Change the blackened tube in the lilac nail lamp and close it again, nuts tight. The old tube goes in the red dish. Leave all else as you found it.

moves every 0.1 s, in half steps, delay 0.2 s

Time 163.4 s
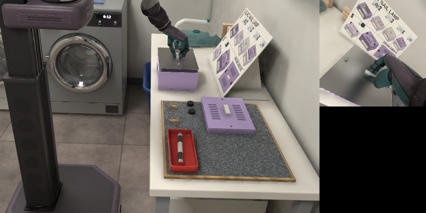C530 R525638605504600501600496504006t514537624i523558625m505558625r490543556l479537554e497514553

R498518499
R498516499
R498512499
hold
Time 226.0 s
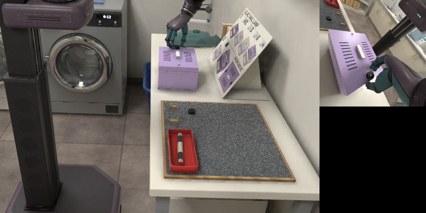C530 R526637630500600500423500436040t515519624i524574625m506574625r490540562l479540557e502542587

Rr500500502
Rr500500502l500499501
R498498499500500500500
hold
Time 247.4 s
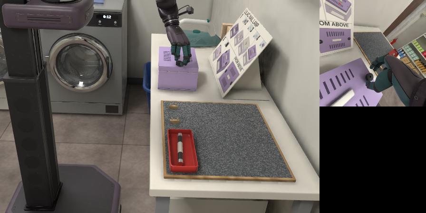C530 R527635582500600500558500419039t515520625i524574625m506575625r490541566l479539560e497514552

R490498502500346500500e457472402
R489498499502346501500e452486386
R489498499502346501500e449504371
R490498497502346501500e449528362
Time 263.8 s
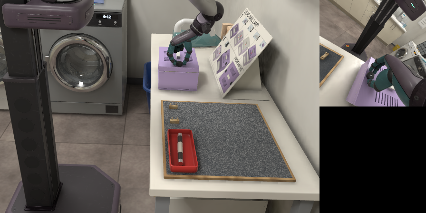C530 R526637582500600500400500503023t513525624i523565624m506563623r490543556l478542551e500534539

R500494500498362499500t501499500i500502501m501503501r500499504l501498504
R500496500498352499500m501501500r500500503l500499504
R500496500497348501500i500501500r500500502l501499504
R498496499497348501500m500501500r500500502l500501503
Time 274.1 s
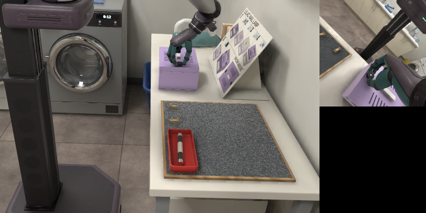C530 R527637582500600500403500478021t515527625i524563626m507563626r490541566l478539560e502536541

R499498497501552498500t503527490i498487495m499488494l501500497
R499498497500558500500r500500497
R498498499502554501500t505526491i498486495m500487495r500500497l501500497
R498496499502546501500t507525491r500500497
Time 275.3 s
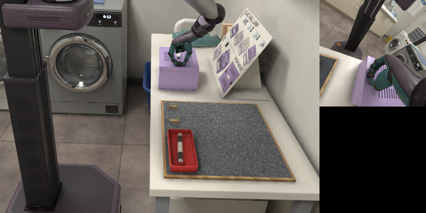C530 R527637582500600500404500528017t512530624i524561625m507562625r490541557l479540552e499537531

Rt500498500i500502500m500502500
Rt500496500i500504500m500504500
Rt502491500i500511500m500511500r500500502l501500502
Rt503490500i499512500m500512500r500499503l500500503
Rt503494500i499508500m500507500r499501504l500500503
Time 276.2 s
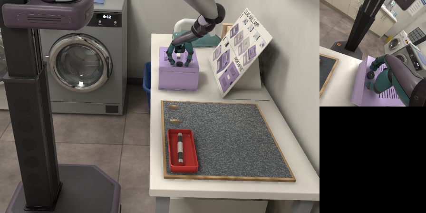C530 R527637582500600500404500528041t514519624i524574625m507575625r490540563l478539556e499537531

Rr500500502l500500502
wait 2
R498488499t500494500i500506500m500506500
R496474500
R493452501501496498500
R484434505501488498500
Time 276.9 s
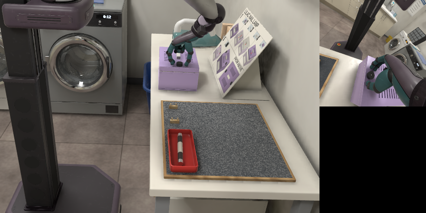C530 R527637582500600500404500528042t515518624i524576625m506576625r490541566l479539559e498537531

R460426515500466500500
R434426526500442500500
R412432537500422500500
R401436540500412500500
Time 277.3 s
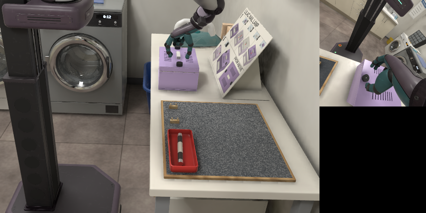C530 R525628583500600500402500521052t514514624i524580625m506580625r490541566l479539559e497530531

R405444538497416501500
R417452533497428501500
R438464523499446502500
R458474514499464502500
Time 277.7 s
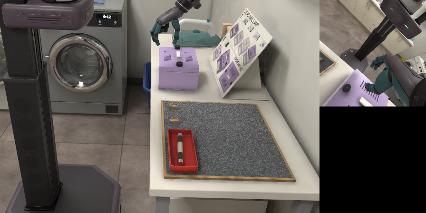C530 R510617589501600500403501476052t514514624i524580625m506580625r490541566l479539559e496520537

R477484506500480500500
R487492502
hold
hold
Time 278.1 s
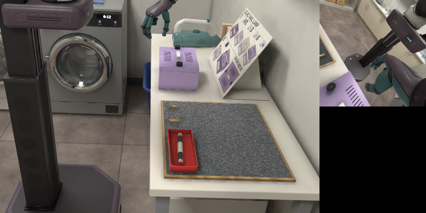C530 R502613593500600500412500453052t514514624i524580625m506580625r490541566l479539559e495515541

hold
hold
hold
hold
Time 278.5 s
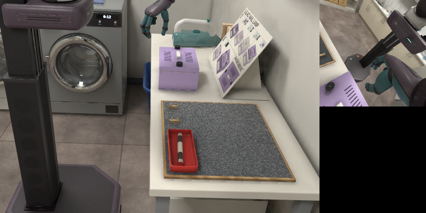C530 R502612593500600500412500452052t514514624i524580625m506580625r490541566l479539559e495515541

hold
hold
hold
hold
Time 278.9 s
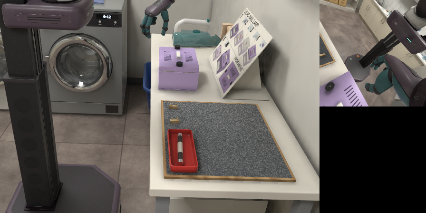C530 R502612593500600500412500452052t514514624i524580625m506580625r490541566l479539559e495515541

hold
hold
hold
hold
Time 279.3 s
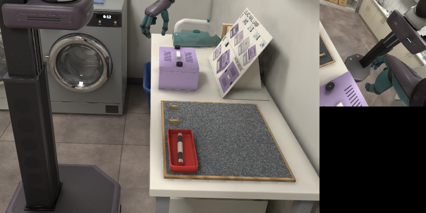C530 R502612593500600500412500452052t514514624i524580625m506580625r490541566l479539559e495515541

done
